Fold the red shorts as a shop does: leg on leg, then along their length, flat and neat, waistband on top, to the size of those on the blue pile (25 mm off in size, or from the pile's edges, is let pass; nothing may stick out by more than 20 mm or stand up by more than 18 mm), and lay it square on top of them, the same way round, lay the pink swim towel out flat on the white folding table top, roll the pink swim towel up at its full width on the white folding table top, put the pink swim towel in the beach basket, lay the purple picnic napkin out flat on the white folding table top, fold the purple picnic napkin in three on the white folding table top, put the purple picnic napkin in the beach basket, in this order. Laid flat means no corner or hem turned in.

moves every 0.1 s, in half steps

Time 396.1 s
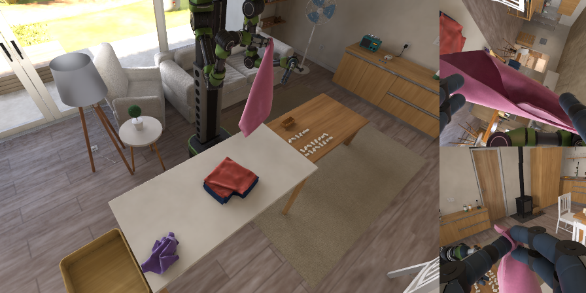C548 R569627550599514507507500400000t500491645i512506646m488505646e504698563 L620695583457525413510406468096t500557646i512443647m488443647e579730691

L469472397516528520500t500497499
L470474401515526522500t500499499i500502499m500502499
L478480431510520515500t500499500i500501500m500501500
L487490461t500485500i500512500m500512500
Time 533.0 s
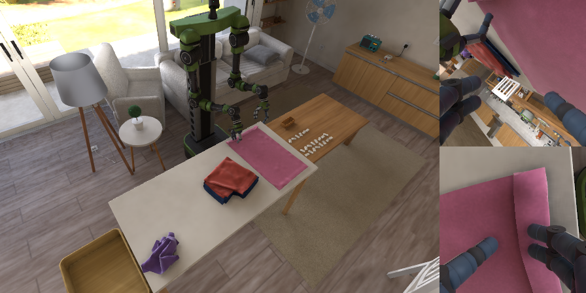C548 R552829567500599485449513585030t500476645i512523646m488523646e473789636 L596798593470549418585553500065t500542645i512459647m488459647e554789708

L482532509515530470500
L483534511515530470500
L485534510515528470500
L485534510515528470500
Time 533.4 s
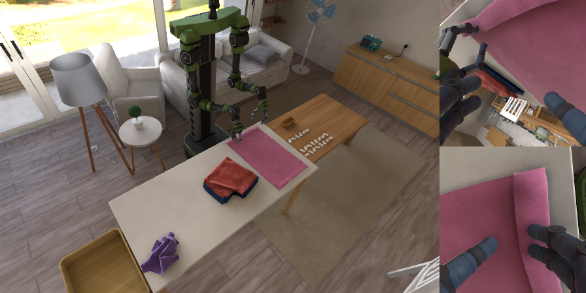C548 R552829567500599485449513585030t500476645i512523646m488523646e473789636 L593803595466561428592539490065t500542645i512459647m488459647e554789708

L486532511515528470500
L487532510515528470500
L489532511515528470500
L489532511516528472500
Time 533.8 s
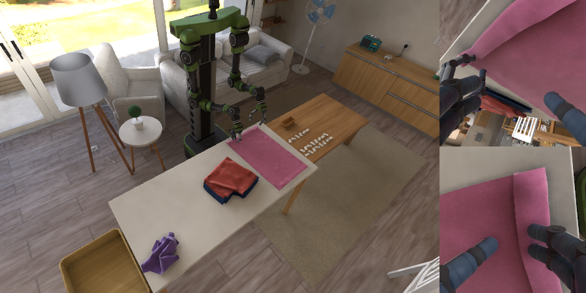C548 R552829567500599485449513585030t500476645i512523646m488523646e473789636 L590808597467572439594524478065t500542645i512459647m488459647e553789709

L491530512516528472500
L493530511516528472500
L496528511515528470500
L496528511515528470500
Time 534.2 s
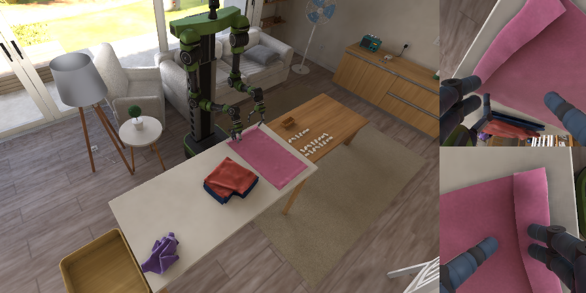C548 R552829567500599485449513585030t500476645i512523646m488523646e473789636 L588812599470581449593513466065t500542645i512459647m488459647e553789709

L496528511518528471500
L497528510518528471500
L499526508518528471500
L501522507514524476500
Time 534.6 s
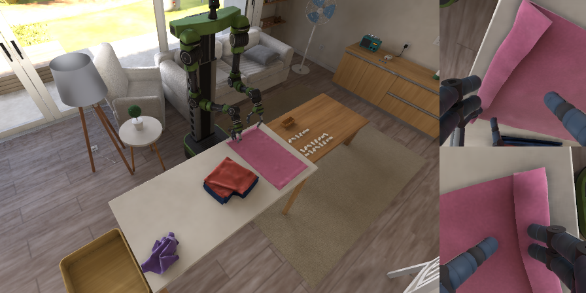C548 R552829567500599485449513585030t500476645i512523646m488523646e473789636 L587816601479590463587500451065t500542645i512459647m488459647e553789709

hold
hold
hold
hold
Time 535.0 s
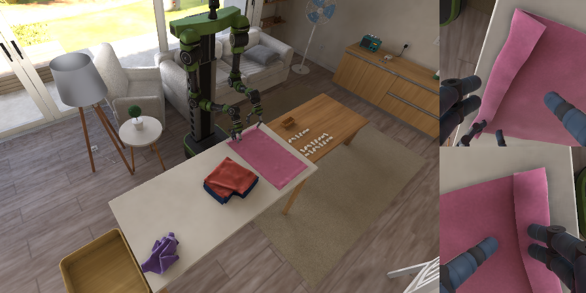C548 R552829567500599485449513585030t500476645i512523646m488523646e473789636 L587818602483593467584496445065t500542645i512459647m488459647e554789709

L503510500505508491500
L502516503511518481500
L501520504516524475500
L501520504518526471500
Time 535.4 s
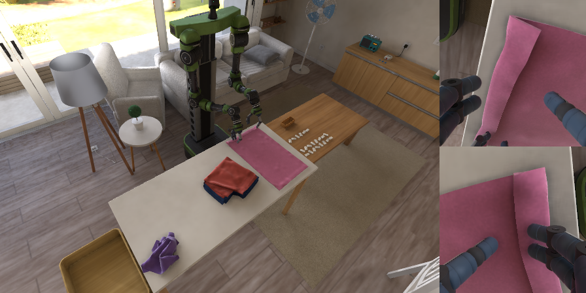C548 R552829567500599485449513585030t500476645i512523646m488523646e473789636 L587820603489596474578492438065t500542645i512459647m488459647e554789709

L501520504518528471500
L501520502518528471500
L499520498519528472500
L496518495517526474500
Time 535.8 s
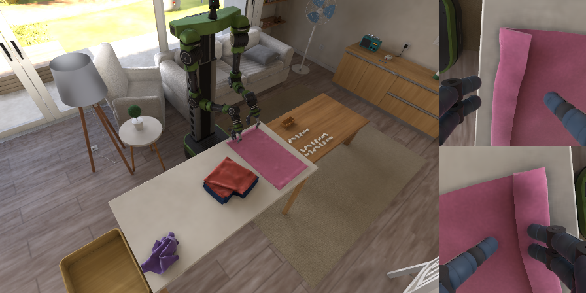C548 R552829567500599485449513585030t500476645i512523646m488523646e473789636 L587822603502599485565487425065t500542645i512459647m488459647e554789708

L498514497512518480500
L500510497507510489500
L503506500
hold
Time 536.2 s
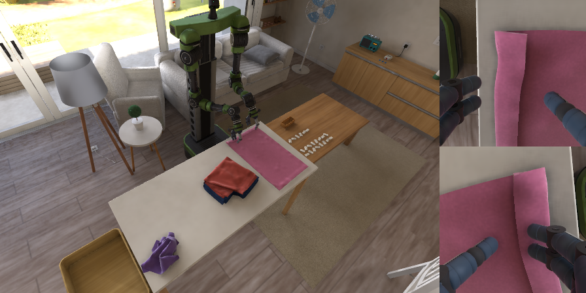C548 R552829567500599485449513585030t500476645i512523646m488523646e473789636 L587823603508599488560486421065t500542645i512459647m488459647e554789707

hold
R503502500510498503500t500498500i500502500m500502500 L508510494508500507500t500492500i500508500m500508500
R504500502519494505500 L511518489514500512500t500488500i500512500m500512500
R504498502526492507500 L516522482520500515500t500488500i500512500m500512500
R505498503528490506500 L516524482524500517500t500496500i500503500m500503500
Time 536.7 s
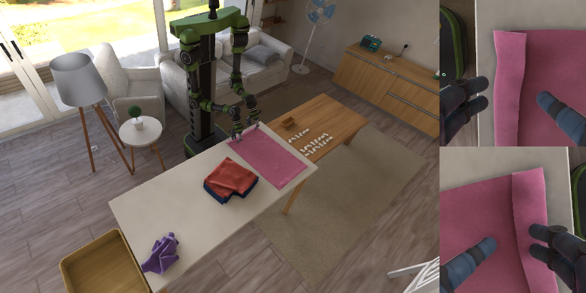C548 R552829567498600492447505585033t500474645i512525646m488524646e476788634 L587825602504600494560493420047t500532646i512468647m488469647e556789702

R504498505528490506500 L516524482524500517500t500495499i500504499m500504499
R504498505528492506500 L515524483524500517500t500496500i500504500m500504500
R504506502519494505500 L513524487516500513500t500496499i500504499m500503499
R506514501 L509524493t500491498i500507499m500507499
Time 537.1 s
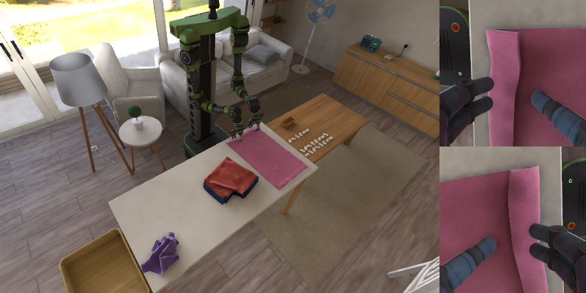C548 R552829568495600507443492582034t500474645i512525646m488525646e480788630 L589829599495600507560509421038t500528645i512473646m488473646e559787692

R504522502 L506526498t500499500i500501500m500501500
R501522502503500500500 L501524502t500494499i500505499m500505499
R495520509 L497518510t500503501i500499501m500499501
R488512517 L489512519t500502501m500500501
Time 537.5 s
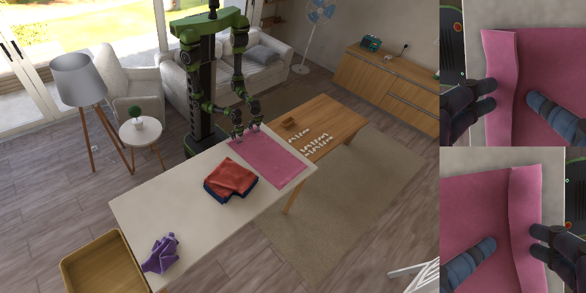C548 R552831569494599509443489581034t500474645i512525646m488525646e480788630 L589832599493599508560510421029t500523644i512476646m488476646e559787692

R483506524 L484506525
R480504529 L480506529t500502501
R480506529 L480506529
R481506530 L480506529
